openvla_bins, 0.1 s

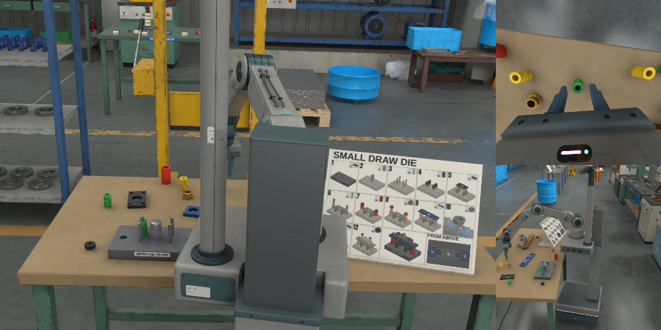R -89 27 1933, -7 85 52, 97 -6 23, 43. Base. Camera 809, 3 -93 -37

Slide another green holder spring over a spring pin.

127 133 130 128 128 128 100 128 128 128
